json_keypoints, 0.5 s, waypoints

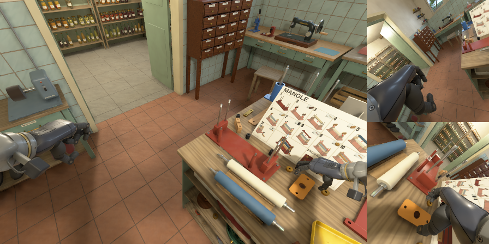R 459 -508 80, 8 -6 -100, 78 62 3, 74, tips 15 2 125, 24 92 125, 7 91 125, -10 40 66, -21 39 60. L 418 286 336, 28 -8 -96, -91 28 -29, 20, tips 17 -23 106, 17 -72 108, 6 -43 74, -10 -40 66, -21 -39 60. Base. Head 0 43. Camera 115 -1 717, 73 0 -68, 0 -100 0
{"right": {"points": [449.2, -501.0, 199.3, 421.5, -537.1, 78.6, 495.6, -478.5, 81.0], "thumb": [15.1, 1.9, 124.5], "index": [24.2, 91.6, 125.5], "middle": [6.7, 91.2, 125.2], "ring": [-10.0, 40.2, 66.2], "little": [-21.2, 39.0, 59.6]}, "left": {"points": [384.4, 296.2, 450.3, 400.1, 291.7, 329.7, 436.5, 280.6, 341.5], "thumb": [17.1, -22.7, 105.8], "index": [16.8, -71.6, 107.7], "middle": [6.2, -43.5, 74.3], "ring": [-10.0, -40.1, 66.4], "little": [-21.4, -39.1, 59.7]}, "base": [0.0, 0.0, 0.000], "head": [0.001, 0.750]}

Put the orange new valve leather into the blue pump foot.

{"right": {"points": [447.3, -502.0, 139.7, 419.7, -538.5, 19.1, 494.0, -479.9, 21.5], "thumb": [15.2, 2.2, 124.6], "index": [24.1, 92.2, 125.5], "middle": [6.6, 92.2, 125.3], "ring": [-10.0, 40.2, 65.5], "little": [-20.9, 38.9, 59.7]}, "left": {"points": [384.7, 296.3, 450.1, 400.3, 291.9, 329.5, 436.9, 280.7, 341.4], "thumb": [17.1, -21.8, 106.0], "index": [16.8, -71.4, 107.8], "middle": [6.2, -43.5, 74.4], "ring": [-10.0, -40.1, 66.5], "little": [-21.2, -39.1, 59.7]}}
